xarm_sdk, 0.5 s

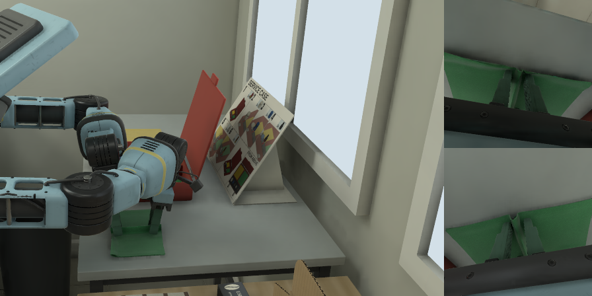R 561 -15 856, -15 1 -99, 1 -100 -1, 21. L 473 -16 855, 16 0 -99, -1 100 0, 21. Base. Camera 438 -1218 1533, 21 91 -36, 98 -20 7
right.set_servo_cartesian([560.6, -15.1, 855.6, -179.5, 8.7, 0.5])
right.set_gripper_position(159)
left.set_servo_cartesian([472.7, -16.3, 855.1, -179.7, 9.4, -179.5])
left.set_gripper_position(163)
base.move(0.0, 0.0, 0.0)

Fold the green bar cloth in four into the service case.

right.set_servo_cartesian([560.6, -15.2, 851.5, -180.0, 9.2, 0.5])
right.set_gripper_position(72)
left.set_servo_cartesian([472.7, -16.3, 851.3, -179.7, 8.9, -179.4])
left.set_gripper_position(66)
base.move(0.1, 0.1, 0.0)
